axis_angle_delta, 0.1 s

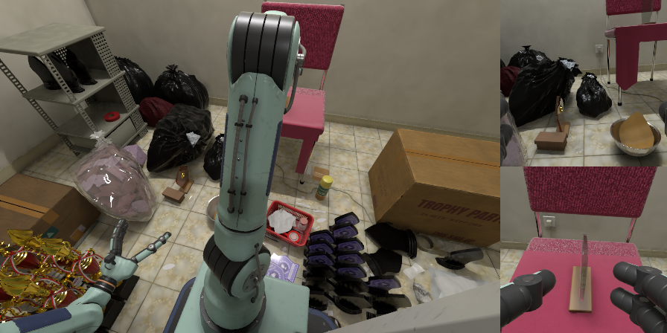R 79 -982 727, -1 -85 -53, -100 1 0, 59, tips 0 -41 176, 15 41 178, -15 41 178. L 468 -308 353, 2 -99 -11, -100 -2 -2, 152, tips 0 93 177, 15 -90 178, -15 -91 178. Camera -10 -77 1095, 17 -65 -74, -97 -26 0

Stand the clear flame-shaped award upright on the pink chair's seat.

done
